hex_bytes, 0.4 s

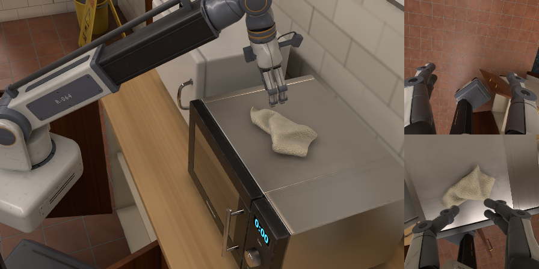R 187 653 895, 26 96 -1, 20 -7 -98, 45, tips 0 -31 145, 12 30 146, -12 31 146. L -1026 757 1608, -9 98 18, 89 0 45, 126, tips 0 74 145, 12 -73 147, -12 -73 146. Camera 1982, 3 66 75, 100 -4 0

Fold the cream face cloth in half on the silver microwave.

75B65988585776566A9A48007DE80180081F8018008128017FD8067FD800800800000800800800800800800800800800
